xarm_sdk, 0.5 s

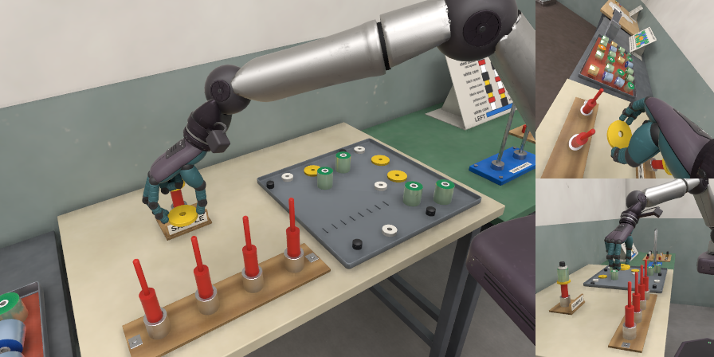R 283 660 213, 0 1 -100, 5 100 1, 48, tips 14 12 125, 24 75 126, 6 76 125, -10 41 60, -22 40 55. Base. Camera -308 597 628, 83 -14 -53, -21 -97 -7
arm.set_servo_cartesian([283.5, 659.8, 212.7, 179.6, -0.1, 177.2])
arm.set_gripper_position(427)
arm.move_thumb(14.4, 12.0, 124.5)
arm.move_index(24.2, 75.0, 125.8)
arm.move_middle(6.2, 75.5, 125.1)
arm.move_ring(-10.4, 41.2, 60.2)
arm.move_little(-21.7, 40.2, 54.6)
base.move(0.0, 0.0, 0.0)

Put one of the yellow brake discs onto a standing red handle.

arm.set_servo_cartesian([207.4, 736.8, 231.0, 179.3, 0.2, 178.7])
arm.set_gripper_position(296)
arm.move_thumb(14.6, 17.9, 124.3)
arm.move_index(23.9, 72.0, 125.5)
arm.move_middle(6.2, 73.9, 125.3)
arm.move_ring(-10.5, 41.4, 59.9)
arm.move_little(-21.4, 40.2, 54.6)
